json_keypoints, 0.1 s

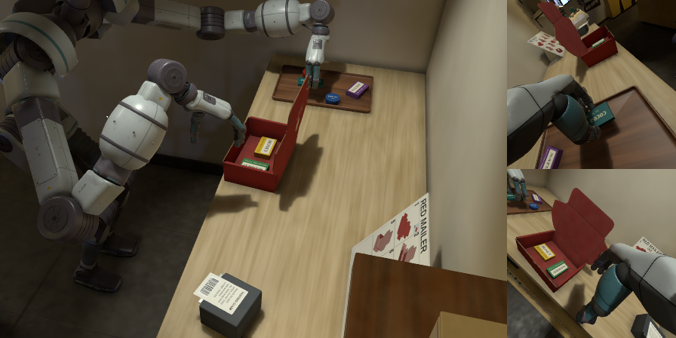R 618 -201 1030, 0 0 -100, 97 25 0, 101, tips 22 -2 154, 30 118 155, 6 119 155. L 815 418 874, 0 0 -100, -13 99 0, 40, tips 22 -27 153, 30 -87 154, 5 -87 154. Base. Camera 969 -1324 1979, -15 72 -67, 97 23 2
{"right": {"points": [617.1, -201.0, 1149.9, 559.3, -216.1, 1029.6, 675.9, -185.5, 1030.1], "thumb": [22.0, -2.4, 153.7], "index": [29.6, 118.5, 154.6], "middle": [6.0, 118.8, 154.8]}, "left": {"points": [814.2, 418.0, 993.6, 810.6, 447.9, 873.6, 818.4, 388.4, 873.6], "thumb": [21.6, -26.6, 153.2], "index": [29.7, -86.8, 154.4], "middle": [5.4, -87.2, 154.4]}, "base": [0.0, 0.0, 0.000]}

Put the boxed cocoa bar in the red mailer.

{"right": {"points": [617.1, -201.0, 1149.8, 559.2, -216.1, 1029.5, 676.0, -185.4, 1030.0], "thumb": [21.9, -2.3, 153.7], "index": [29.5, 118.5, 154.6], "middle": [6.1, 118.6, 154.8]}, "left": {"points": [814.5, 418.0, 1009.6, 811.4, 440.6, 889.6, 817.4, 395.6, 889.6], "thumb": [22.5, -41.3, 150.2], "index": [29.6, -77.2, 152.5], "middle": [5.6, -81.6, 152.7]}, "base": [0.1, 0.0, 0.000]}
